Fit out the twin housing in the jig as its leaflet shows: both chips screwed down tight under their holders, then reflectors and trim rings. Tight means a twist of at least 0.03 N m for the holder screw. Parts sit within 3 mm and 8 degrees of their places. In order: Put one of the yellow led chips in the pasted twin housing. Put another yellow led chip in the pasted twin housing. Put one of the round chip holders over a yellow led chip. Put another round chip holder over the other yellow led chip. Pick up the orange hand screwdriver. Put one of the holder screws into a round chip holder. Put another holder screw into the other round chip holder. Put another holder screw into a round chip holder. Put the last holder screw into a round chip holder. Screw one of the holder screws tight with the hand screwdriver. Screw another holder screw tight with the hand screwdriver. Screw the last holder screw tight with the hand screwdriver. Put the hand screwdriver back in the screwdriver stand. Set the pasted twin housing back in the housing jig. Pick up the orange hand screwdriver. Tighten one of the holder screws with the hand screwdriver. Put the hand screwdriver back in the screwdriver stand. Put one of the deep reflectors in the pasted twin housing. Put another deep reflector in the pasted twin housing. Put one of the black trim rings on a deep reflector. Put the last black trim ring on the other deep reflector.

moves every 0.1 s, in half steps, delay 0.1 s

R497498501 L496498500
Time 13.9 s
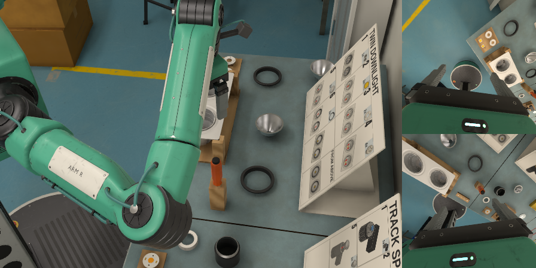C548 R494694447500600500555500416110e472679366 L472689574500600500555500416110e393669608

B501501497
L497498501 B503505488
B506509477
B510514465
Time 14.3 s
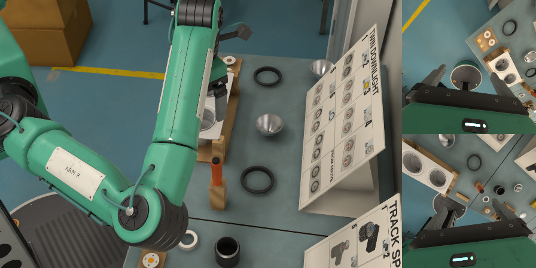C548 R493694445500600500553500415110e471679366 L475688572500600500553500415110e395669608

B513518455
R497498501 B516521445
B519524436
B521527429
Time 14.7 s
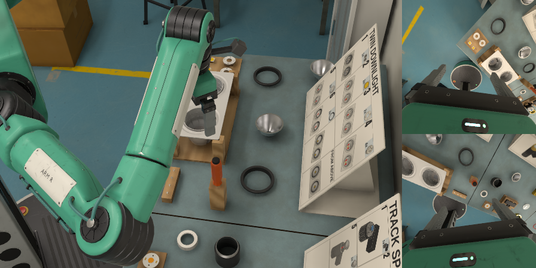C548 R489694435500600500540500408110e457679360 L488688563500600500540500408110e412669610

B522529425
B523530421
B524530420
B524530421
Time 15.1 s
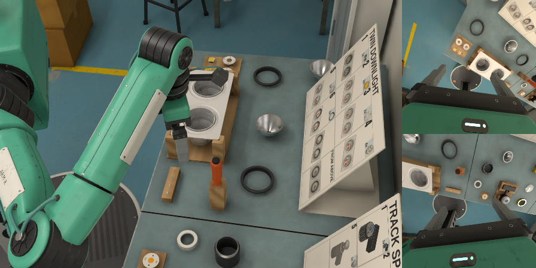C548 R478694420500600500519500402110e431679354 L507688545500600500519500402110e443669607

B523529422
B521527428
B519525435
B517522443
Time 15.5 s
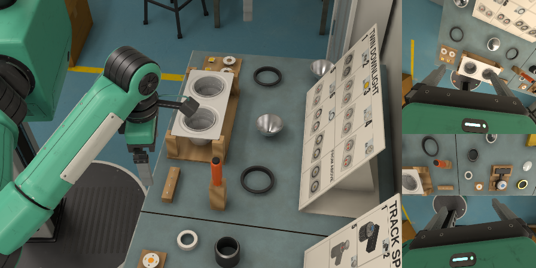C548 R466694407500600500497500400110e404679353 L521689523500600500497500400110e473669598

B514519450
B511515460
B508511473
B505506484
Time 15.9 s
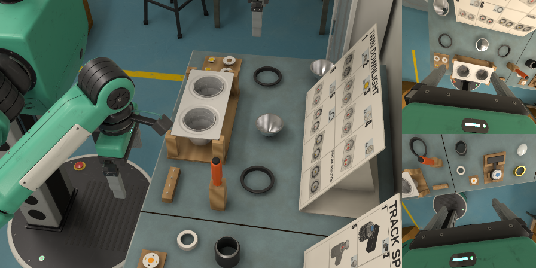C548 R456694401500600500483500401110e387679356 L527689509500600500483500401110e491669588

hold
hold
hold
hold
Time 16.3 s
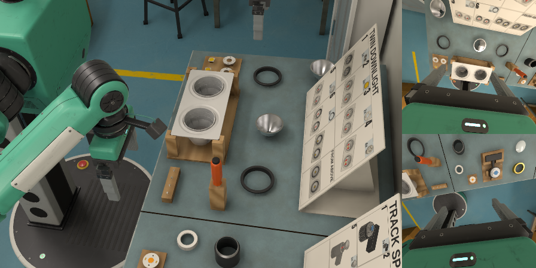C548 R455694400500600500482500402110e383679357 L527688506500600500481500402110e494669586

hold
L492502514500494500460e497492514
L482506523500488500460e494482532
L476510534500484500460e489478545
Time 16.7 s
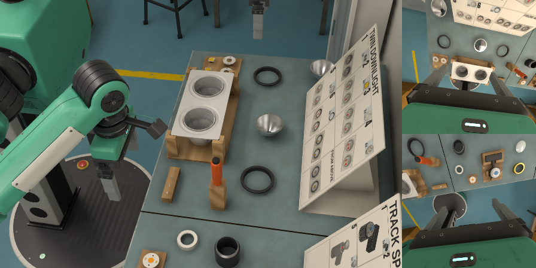C548 R455694400500600500482500402110e384679357 L526689508500600500484500401095e494668587

L475514537500482500460e487480549
L473518541500478500464e484482552
L473520541500476500500e483478554
L472526545500474500500e478474556
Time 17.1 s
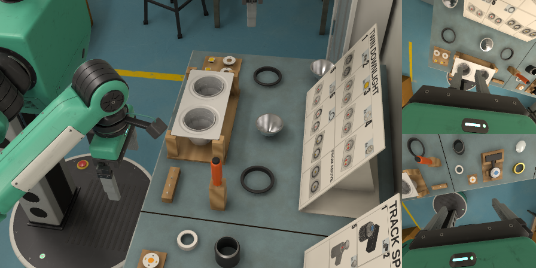C548 R455694401500600500482500402110e384679357 L521693515500600500499500400030e491664598

L468526548498472499500e477480558
L468528550499470502500
L468530550499468502500
L468536550500468500500
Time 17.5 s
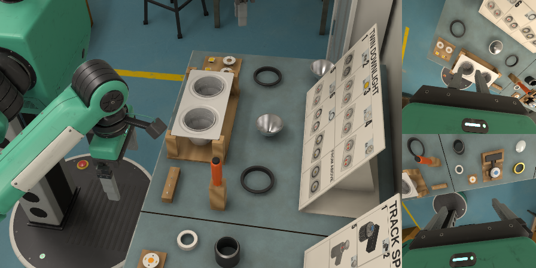C548 R455694401500600500482500402110e384679357 L515699525500600500520500402030e486660610

L468538550500468500500
L468540550500466500500
L468544550500464500500
L468546548500464500500e479516548
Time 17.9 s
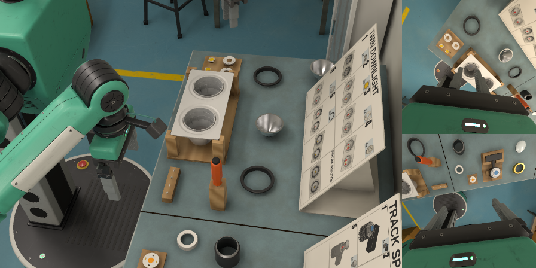C548 R455694401500600500482500402110e384679357 L508707535501600500543500410030e482664622

L469548546499462502500
L472546543499464502500
L476550540500464500500
L477550538500464500500
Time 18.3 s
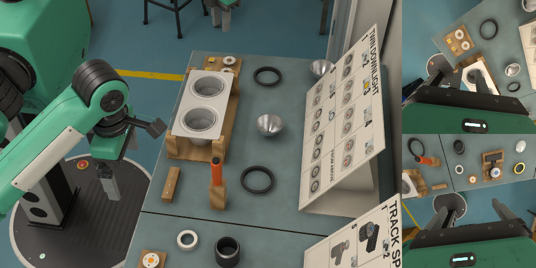C548 R455694401500600500482500402110e384679357 L502718544500600500566500425030e478668633

L475552535500464500500
L477550532500464500500
L480552529500464500500
L483554528500464500500
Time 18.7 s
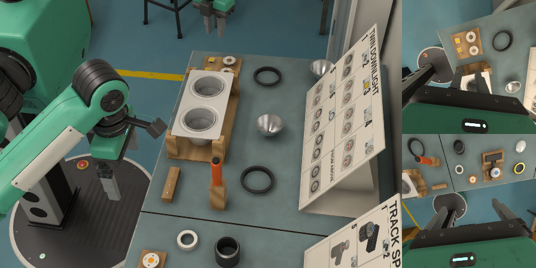C548 R455694401500600500482500402110e384679357 L498729551500600500584500445030e474673640

L483554526500466500500
L483554521500468500500
L486554518500468500500
L486556518500468500500
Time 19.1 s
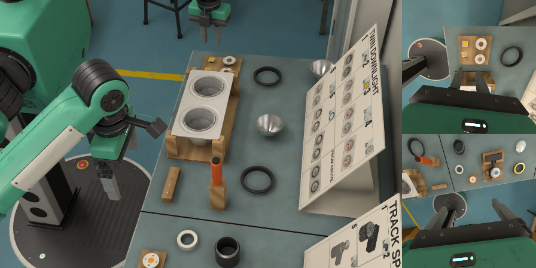C548 R455694401500600500482500402110e384679357 L495741556500600500595500468030e471679645

L489552517500472500500
L490550515500476500500
L490548513500480500500
L493544512501488498500
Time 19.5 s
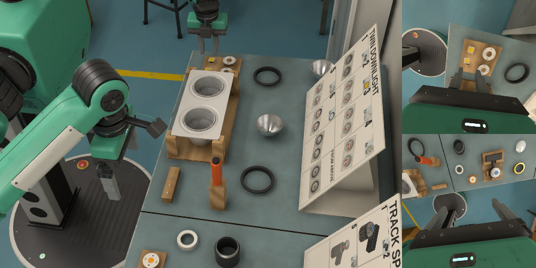C548 R455694401500600500482500402110e384679357 L493753559500600500599500487030e469684648

L494540510
L495534507
L495528507
L497516503
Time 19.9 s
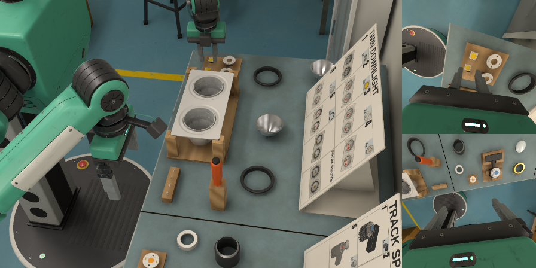C548 R455694401500600500482500402110e384679357 L492761561500600501600500491030e468688649

hold
hold
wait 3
L499496502
hold
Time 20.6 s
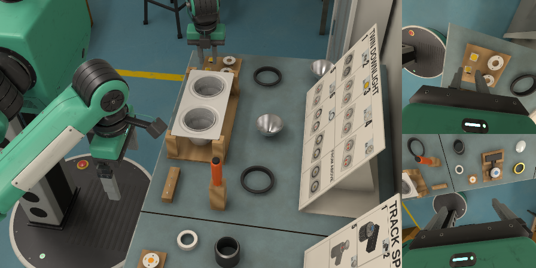C548 R455694401500600500482500402110e384679357 L492762561500600501600500491030e468689649

hold
hold
L497502501
L496506499
L496510499497500501500
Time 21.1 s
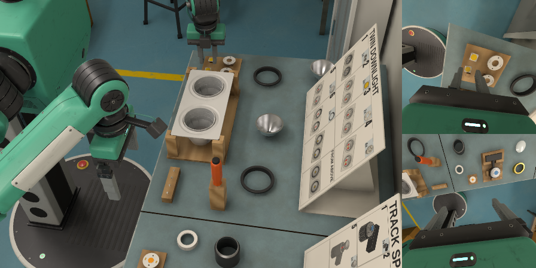C548 R455694401500600500482500402110e384679357 L492762561500600501600500491030e468689649

L496510499
L496510499
L497510497
L497510497e507498494
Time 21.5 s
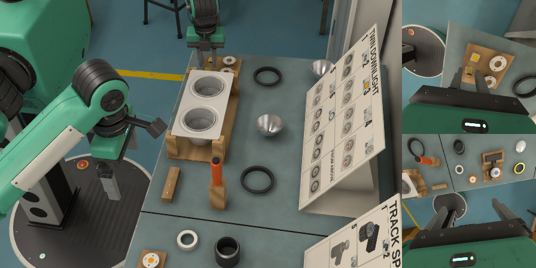C548 R455694401500600500482500402110e384679357 L491765560500600500600500491030e468690649

L496510499
L498508499
L497508501500502500500
L500504500
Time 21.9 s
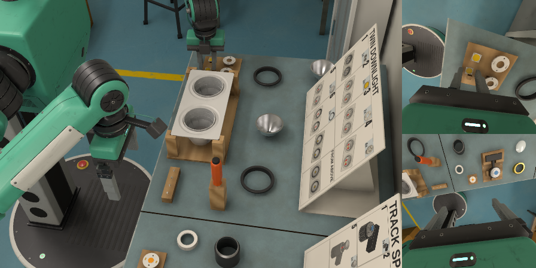C548 R455694401500600500482500402110e383679357 L491767560500600500600500491030e469691648

hold
L497500501
L497502501
hold
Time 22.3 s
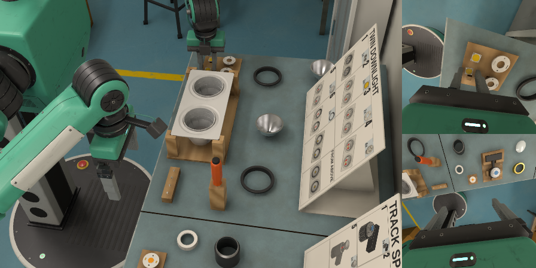C548 R455694401500600500482500402110e383679357 L491768560500600500599500490030e469691648

hold
hold
L497500501
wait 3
L497500501
hold
L499500502
L499500502
hold
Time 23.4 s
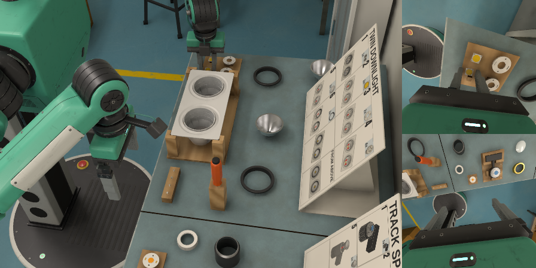C548 R455694401500600500482500402110e383679357 L491769560500600500599500490030e469691648

L497500501
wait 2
L498502499
hold
L499498502
hold
L498498499
hold
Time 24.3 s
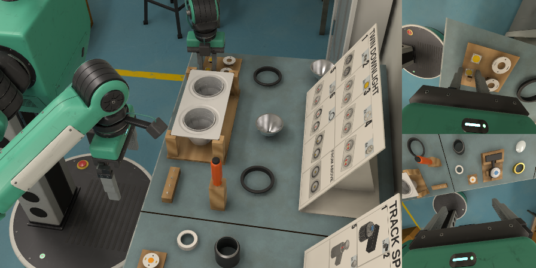C548 R455694401500600500482500402110e383679357 L491769560500600500599500490030e469691648

hold
L499500502
L499500502500500500497
hold
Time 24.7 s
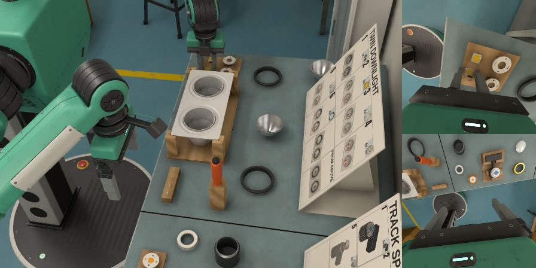C548 R455694401500600500482500402110e383679357 L491769560500600500599500490029e469691647

L499498502500500500497
hold
L499498502498500499497
hold
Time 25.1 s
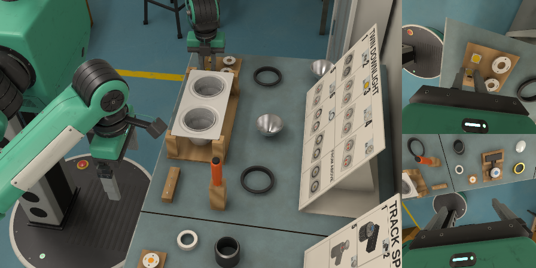C548 R455694401500600500482500402110e383679357 L491769560500600500599500490021e469691648

L497500501500500500497
hold
L500500500500500500497
hold
hold
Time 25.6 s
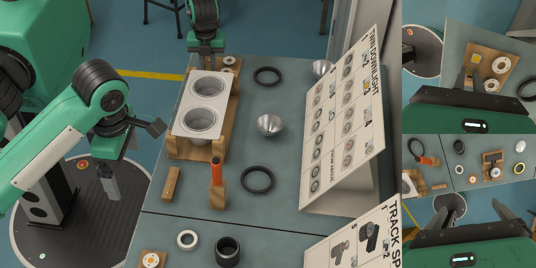C548 R455694401500600500482500402110e383679357 L491769560500600499599500490018e469691648

L497498501500500500497
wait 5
L500500500
hold
hold
hold
hold
L497484501
L497470501
L497458501
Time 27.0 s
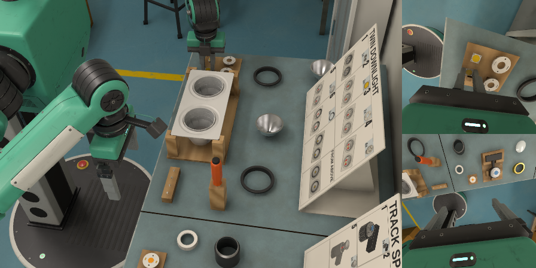C548 R455694401500600500482500402110e383679357 L491768560500600499599500490018e469691648

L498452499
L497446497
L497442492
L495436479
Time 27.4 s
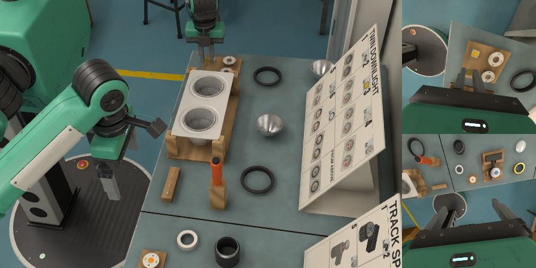C548 R455694401500600500482500402110e383679357 L491758559500600499599500490018e468688649

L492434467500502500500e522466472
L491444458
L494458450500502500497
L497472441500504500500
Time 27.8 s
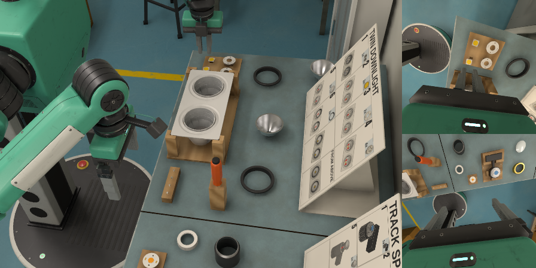C548 R455694401500600500482500402110e384679357 L490745553500600499599500489015e472681644

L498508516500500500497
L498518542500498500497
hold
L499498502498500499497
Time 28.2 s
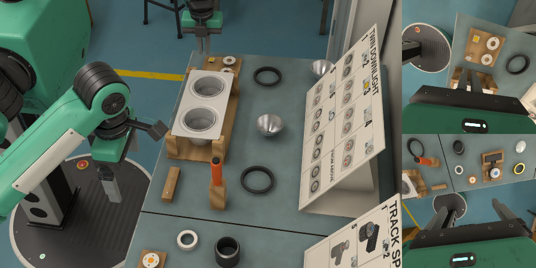C548 R455694400500600500482500402110e384679357 L490745552500600500599500489008e472682643

hold
L500500504500500500529
L502504516500502500500
L505510530500504500500
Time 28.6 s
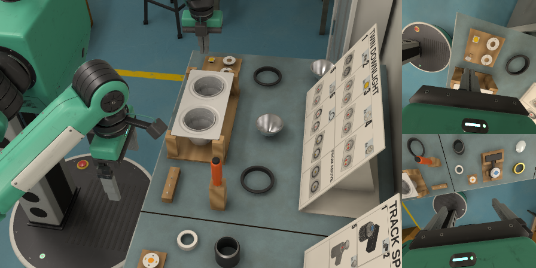C548 R455694400500600500482500402110e383679357 L490745552500600499599500489012e472682644

L509514538500506500500
L509520542501506498500
L509526542501508498500e477508525
Re504500501 L508530540500508500500
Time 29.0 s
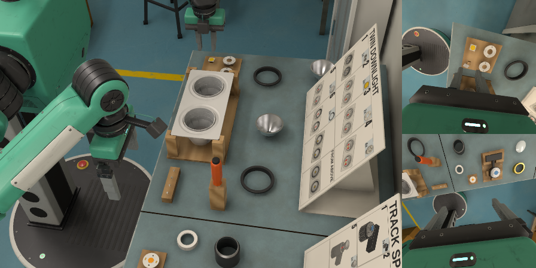C548 R455694401500600500482500402110e383679357 L492748559500600499599500485030e468684649

L507534533500508500500e483512517
Re508508501 L504540527502508501500
L505536519501508498500
L502542516500506500500
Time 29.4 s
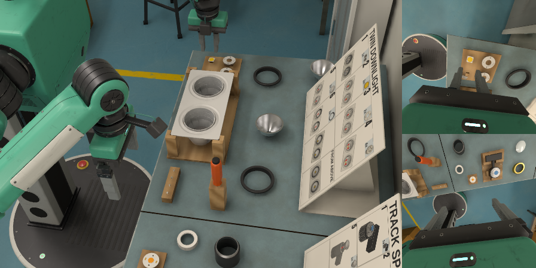C548 R455693401500600500482500402110e383678357 L494755566500600500598500479030e463687653

L500534511500506500500
L499526508
L499514504
hold
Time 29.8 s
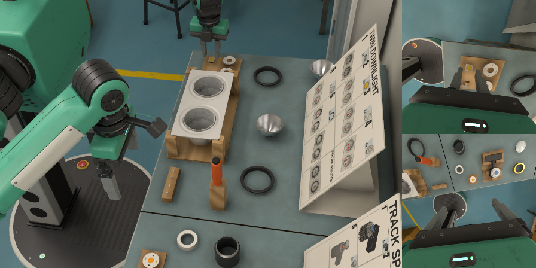C548 R455694401500600500482500402110e384679357 L494763568500600500597500475030e462690654

hold
L499502502
L499506502500502500500
L499510504
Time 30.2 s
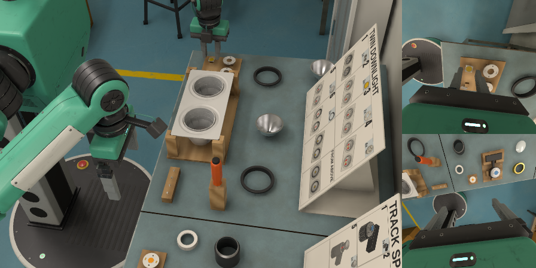C548 R455694401500600500482500402110e384679357 L494764569500600500597500475030e462690654

L499512504
L499512502
L497508501
L497504501
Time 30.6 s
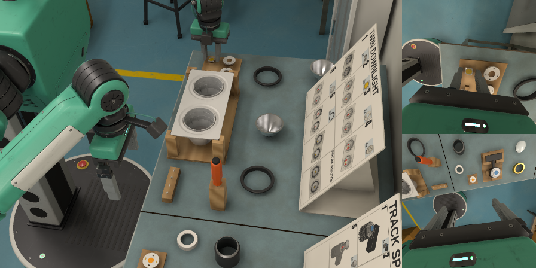C548 R455694401500600500482500402110e384679357 L494766569500600500597500474030e462691654

hold
hold
hold
L499500502501500498497
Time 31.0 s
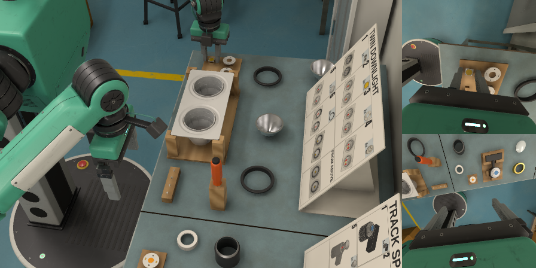C548 R455694401500600500482500402110e384679357 L494767569500600500597500474030e462692654

hold
L497500501500500500497
hold
L499498502500500500497
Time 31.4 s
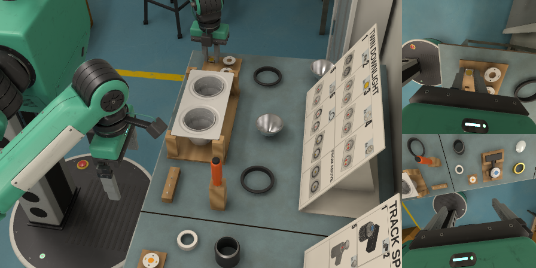C548 R455694401500600500482500402110e384679357 L494767569500600500597500474024e462692654

hold
L497498501500500500497
Le503494497
L498500499500500500497
